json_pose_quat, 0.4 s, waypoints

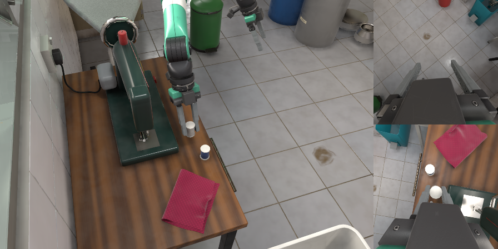R 101 -373 76, 25 -28 -93, -76 -65 0, 28. L 238 198 36, 48 0 -88, 0 -100 0, 80. Base. Camera 265 -956 807, -19 62 -76, 96 29 0
{"right": {"position": [0.101, -0.373, 0.076], "rotation": [0.079, 0.891, -0.411, 0.175], "gripper": 0.028}, "left": {"position": [0.238, 0.198, 0.036], "rotation": [0.000, 0.969, 0.000, 0.247], "gripper": 0.080}, "base": [0.000, 0.000, 0.000]}

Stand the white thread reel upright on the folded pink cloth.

{"right": {"position": [0.146, -0.515, 0.068], "rotation": [0.100, 0.835, -0.515, 0.167], "gripper": 0.000}}
